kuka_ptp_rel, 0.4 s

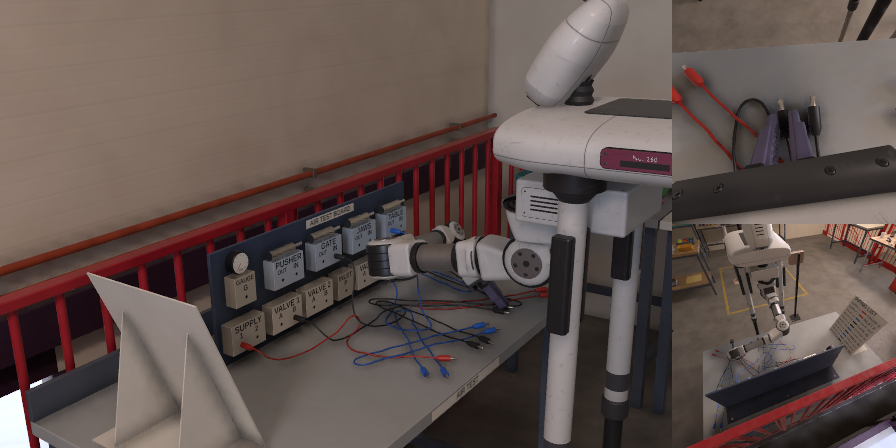R joints -6 79 98 92 61 77 86, 504 -390 18, -62 -16 -77, -24 97 -1, 12. Torso joints 654. Base. Camera -361 1349 824, 61 -74 -29, -78 -62 -4

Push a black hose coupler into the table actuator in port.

PTP_REL {A1 -4.53, A2 3.30, A3 -2.92, A4 5.62, A5 -0.94, A6 -5.71, A7 -12.71}
GRIP(0.0)
